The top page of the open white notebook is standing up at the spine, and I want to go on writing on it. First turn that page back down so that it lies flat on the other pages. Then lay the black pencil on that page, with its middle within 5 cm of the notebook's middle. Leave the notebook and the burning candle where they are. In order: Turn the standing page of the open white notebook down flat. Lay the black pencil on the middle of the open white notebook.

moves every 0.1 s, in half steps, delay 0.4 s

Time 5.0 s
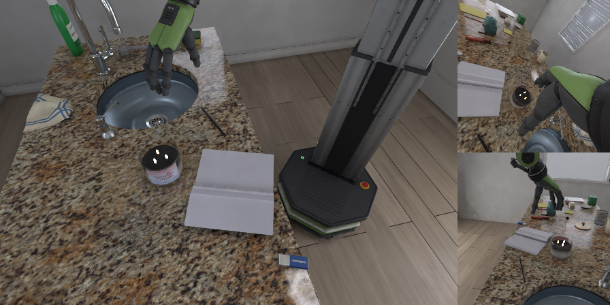C552 R475583374500600500445500417096t515488623i521606624m504606625r487607622e516481434

hold
Rt507504501i500503499m500501500
Rt537526501i501509496m500509499r500504499
Rt557557487i503525486m500522495r499513495
Rt548581466i505530479m500538483r497528485
Rt508586454i504527478m500534480r496530480
Rt485559465i503515485m501521484r496520485
Ri501505495r498509492
Rt489508497i500499501m500502498
Rt497502499i499482510m500489508r500496503
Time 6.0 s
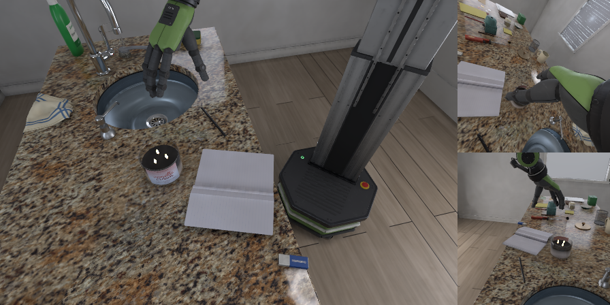C552 R475583374500600500445500417062t579558602i525632609m504639614r485629612e516481434

Rt502498501i498459510m500464517r502476513
Rt504495503i497450500m500445510r503453513
Rt505495503i498464492m500449497r503452503
Rr502465494
Rt502499500i500495497
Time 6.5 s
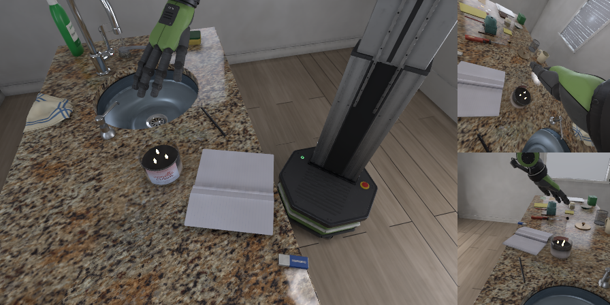C552 R475583374500600500445500417019t559601576i525626611m504644610r483639603e516481434

Rt500499501m500497499r500493496
Ri500498501m500497501r500496500
Ri501494503m499494504r499494503
Ri501494503m499494504r499494503
Ri500494503m499494503r499494503
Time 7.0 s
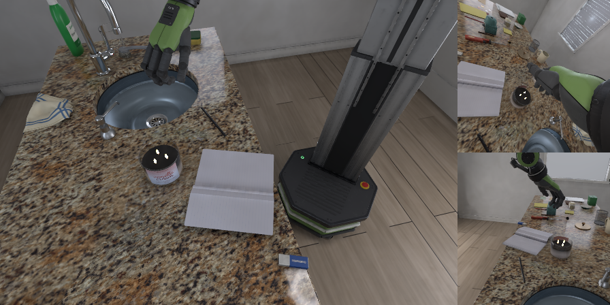C552 R475583374500600500445500417000t565596579i523581605m504585611r487581608e516481434

Ri499494503m500493503r500494503
Ri499494503m500493503r500494503
Ri500494502m500493503r501494502
Ri500494502m500493502r501494502
Ri499494502m500492501r501494502
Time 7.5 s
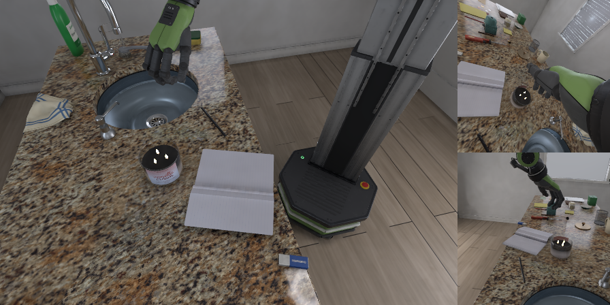C552 R475583374500600500445500417000t564596580i524573610m503577616r485573611e516481434

Ri499494502m501491500r501493502
Ri499493501m501490498r501493501
Ri499493501m501490497r501493501
Ri499493501m500490497r501492500
Ri500493501m500490497r501491498
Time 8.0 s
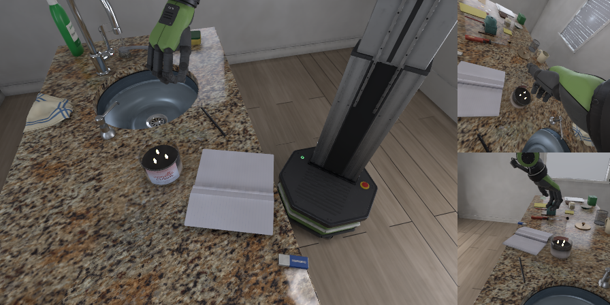C552 R475583374500600500445500417000t564596580i522564614m504565620r487563615e516481434

R500504500i500493500m500490496r501490497
R500516500i499493500m501491495r501492497e500516500
R500532500i499493500e500534500
R500548500i499493499e500546498
R499556498i499492498e500550492
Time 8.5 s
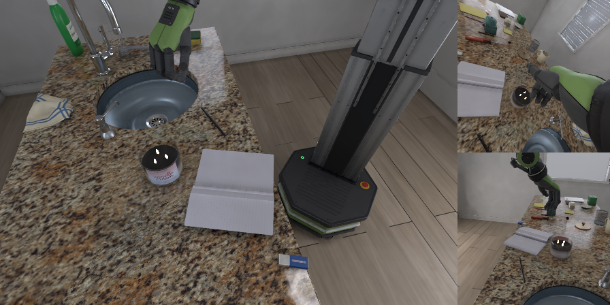C552 R475583374500600500445500417000t564596580i522553616m504549616r488550615e516481434

R500554498e499550494
R500552498i500497499e499548496
R500546500e500546500
R500546500e500546500
R500544500e500544500
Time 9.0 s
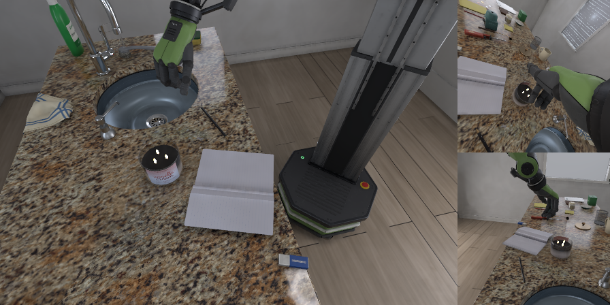C552 R475592374500600501444500417000t564596580i520542615m505542612r489543613e516490434

R500538500e501542504
R500524500e501528506
R500508500
hold
hold
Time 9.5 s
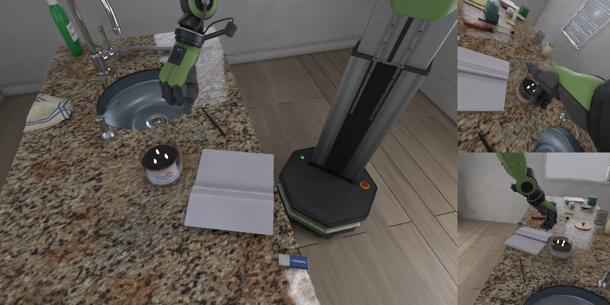C552 R475606374500600501444500417000t564596580i520539614m505542612r489543613e516504434

hold
hold
R508492518492500506500
R518482539483498512500
R526472555476498517500
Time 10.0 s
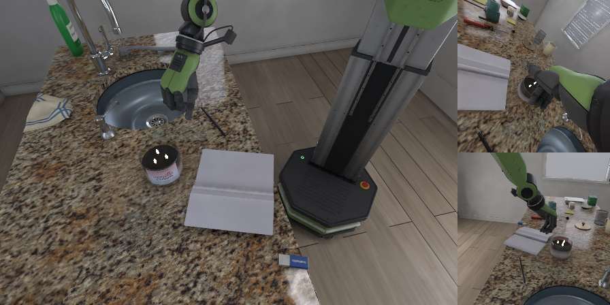C552 R475608374500600500445500417000t564596580i520539614m505542612r489543613e516506434

R530470558473498520500
R531474552471500520500
R529480542471502520500
R526488529471504518500
R525492518471504518500
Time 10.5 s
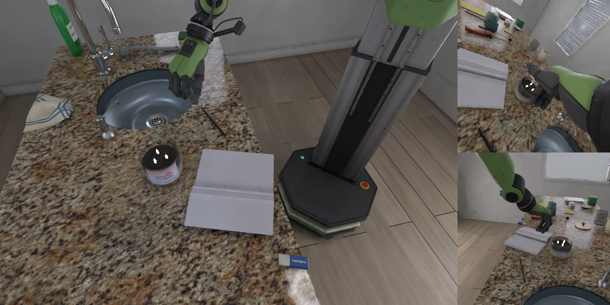C552 R479603383488598484447481418000t564596580i520539614m505542612r489543613e513508459

R521498507473506518500
R520504494476508517500
R517510481478512515500
R516512469481514512500
R517516455485514511500
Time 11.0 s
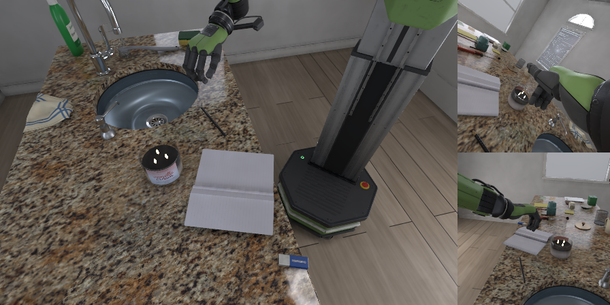C552 R485599389471587460450451429000t564596580i520539614m505542612r489543613e517543495

R516520442490512508500
R515524426493512503500
R514524413498510500500
R513526402505506495500
R514526396510502492500
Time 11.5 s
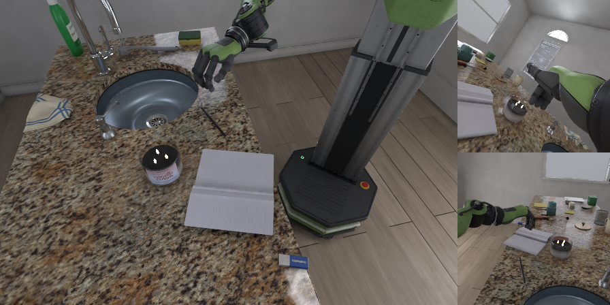C552 R489602380458577452448436444000t564596580i520539614m505542612r489543613e536594489

R515526393513498489500
R517526393513494487500
R517526393515490487500
R517526393518488486500
R519526393518488484500
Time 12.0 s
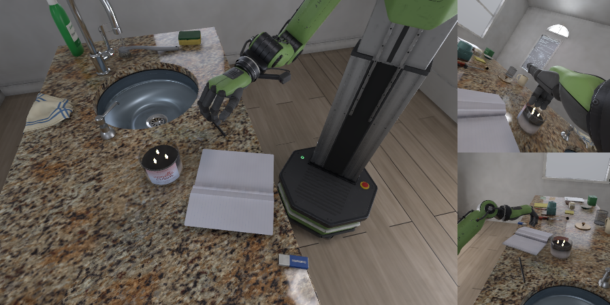C552 R492608358459580457443440444000t564596580i520539614m505542612r489543613e552615457

R521526394518486484500
R521526394520484484500
R521528394523484483500
R523532401523484483500
R525534411520486484500
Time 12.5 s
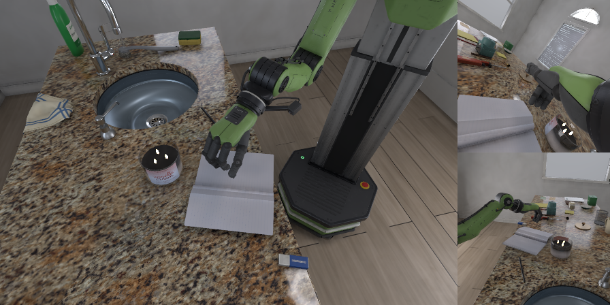C552 R498616327475592468442460429000t564596580i520539614m505542612r489543613e559610418

R526538426520488484500
R524542442518490486500
R523550462513494489500
R520558484508498492500
R515558497
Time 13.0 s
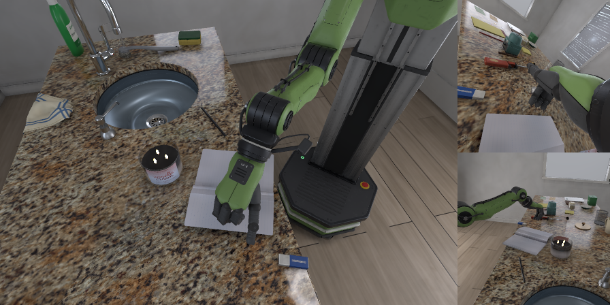C552 R505625303493599486449484415000t564596580i520539614m505542612r489543613e556590394

R509548504
R504536507
R503528507498502500500
R501518506
R501510504
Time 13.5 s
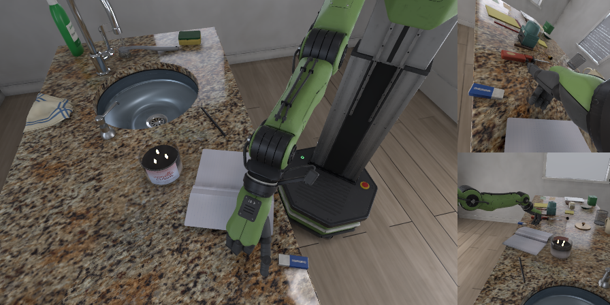C552 R510637299499600493451494413000t564596580i520539614m505542612r489543613e555580387

hold
hold
R500500508502500499500
R498502518505500497500
R498506524507502497500
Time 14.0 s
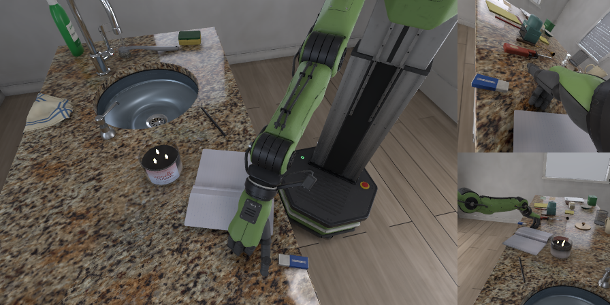C552 R511643300500600492450493414000t564596580i520539614m505542612r489543613e556582388

R499506522507500497500
R499502522507500497500
R499498522507500497500
R499490520507500497500
R498480516
R497472514504498501500
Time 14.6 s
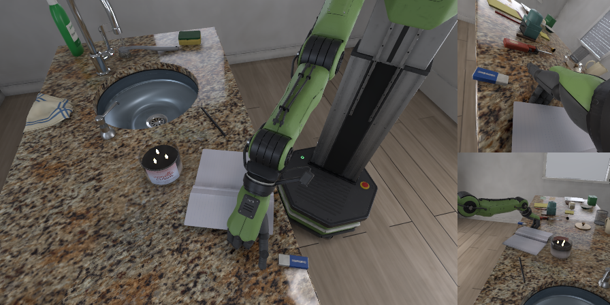C552 R510643305501600497450498414000t564596580i520539614m505542612r489543613e556586391

R497464512503496503500
R495454513503494505500
R495450521505492505500
R496446534507492506500
R500446545507492506500
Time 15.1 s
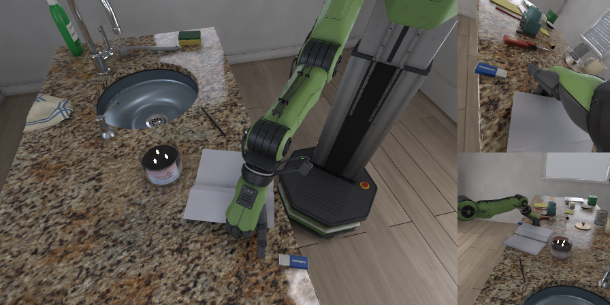C552 R510640309502600501450502413000t564596580i520539614m505542612r489543613e557589393

R502450560509494506500
R503458575509496506500
R505470585511500505500
R507484592512502503500
R510492599512506501500
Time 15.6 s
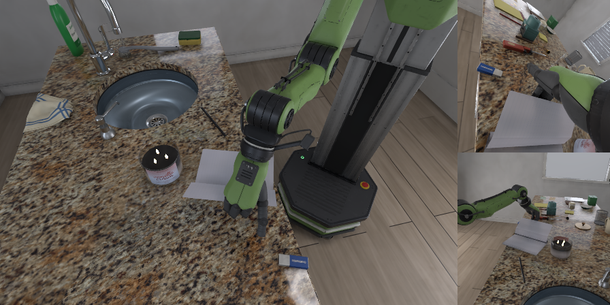C552 R509625318496600506456503410000t564596580i520539614m505542612r489543613e557595398

R507498604510512502500
R493502607505520503500
R479506606499530506500
R469510599494536507500
R464514592494536507500
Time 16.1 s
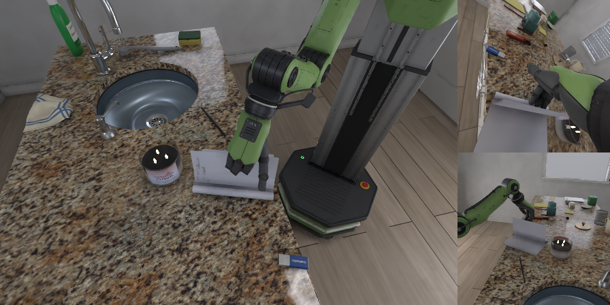C552 R510619342492599515454509412000t564596580i520539614m505542612r489543613e557606412

R464514586494536507500
R462514584494536509500
R461514581494536509500
R461514581494536507500
R461514579494536507500
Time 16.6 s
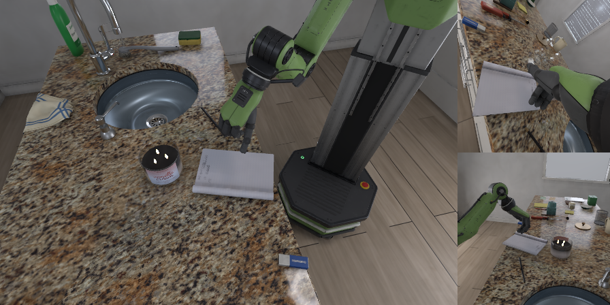C552 R504621368490599514431503428000t564596580i520539614m505542612r489543613e553613435

R462514575494534507500
R469510561495528505500
R480508543497520503500
R488504524500512502500
R495502513500506502500
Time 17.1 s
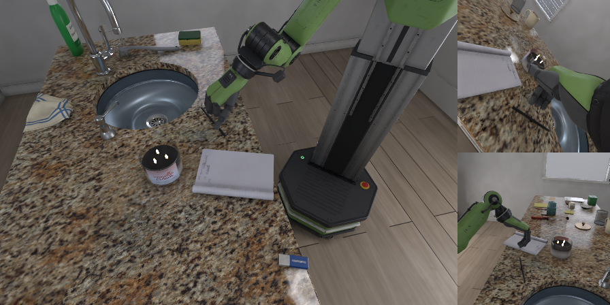C552 R493625388488599511411494454000t564596580i520539614m505542612r489543613e546612457

hold
hold
hold
Ri500501500
Rt507491506i499509506m500499498r500500499
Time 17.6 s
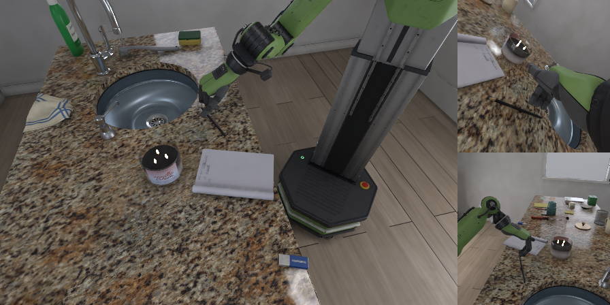C552 R489627396487599510406491467000t564596580i520539614m505542612r489543613e544610463

Rt512463524i498528513m501496489r501495492
Rt495432539i497546512m501497475r501492477
Rt457413537i497552503m501502469r501495463
Rt443431519i498537496m500504480r500501468
Rt461459503i499518496r500505480
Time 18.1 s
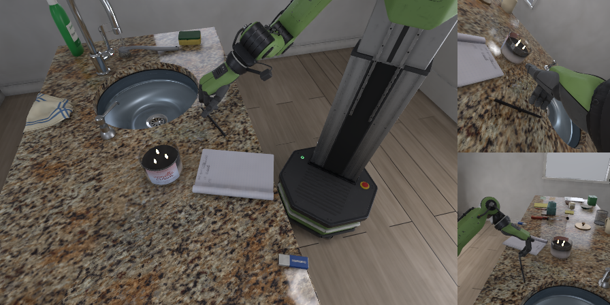C552 R489627397486599510406491467000t572583589i518552622m506540607r489542610e544610463

Rt485482497m500502497
Rt492493498m500502497
hold
Rt496504501i500496501
R500510500t499512501i500489502
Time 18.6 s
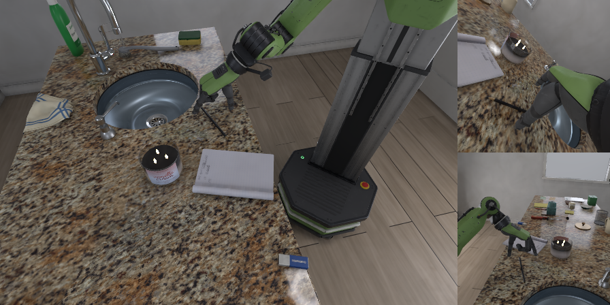C552 R489627397486599510406491467069t521490624i515606624m506542577r490540567e544610463

R500520502500500498500t499511501i499488501
R500524502t499510499i499487495
R500524502500500498500t500509495i500489490
R500526502500500498500t500511488i501487483
R500526502500500498500t501511484i502489488
